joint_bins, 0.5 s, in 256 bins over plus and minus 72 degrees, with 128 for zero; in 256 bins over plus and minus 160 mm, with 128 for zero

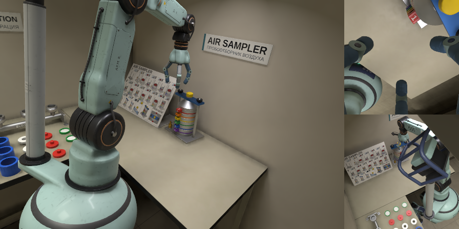R joints 6 1 95 1 73 85, 415 -41 309, 0 0 -100, -2 -100 0, 80, tips 0 -48 146, 42 24 147, -41 24 147. Torso joints 202. Base. Camera -434 -408 586, 82 36 -43, 44 -89 10

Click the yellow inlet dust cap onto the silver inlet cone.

127 125 130 128 128 129 144 128 128 128 128 128 128 128 128 128 128 128 128 128
